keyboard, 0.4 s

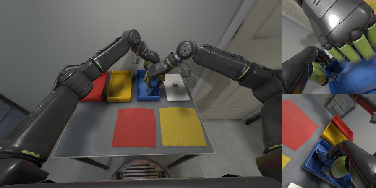R 68 401 390, -1 99 10, -100 0 -2, 24, tips 15 27 124, 21 67 126, 4 66 125, -13 67 122, -28 69 109. L 61 399 505, 0 98 20, -100 0 -2, 28, tips 15 -25 124, 21 -69 125, 4 -68 125, -12 -69 121, -28 -71 109. Base. Camera 487, 0 77 63, 100 0 0

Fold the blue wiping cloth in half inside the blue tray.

R> d1 r12 s1 L> d1 r12 s2
